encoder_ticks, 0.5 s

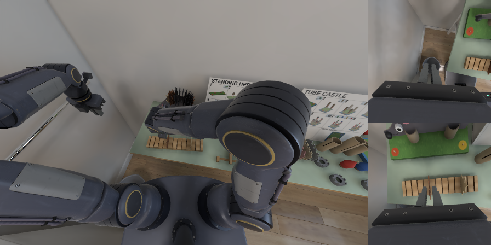R joints -69 40 -20 106 -24 42 73, 369 89 141, 34 -1 -94, -8 -100 -2, 13. L joints -1 4 -16 98 -25 63 -14, 415 401 240, 16 12 -98, -8 -99 -14, 7. Torso joints 479. Base. Head 0 54. Camera 44 2 682, 58 0 -81, 0 -100 0
1267,2498,1825,3256,1776,2527,2874,13,2036,2095,1862,3160,1766,2770,1891,7,479,0,0,2048,2047,2668

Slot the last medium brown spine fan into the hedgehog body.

1255,2537,1822,3265,1772,2498,2902,13,2036,2095,1862,3160,1766,2770,1891,9,479,0,0,2048,2046,2667
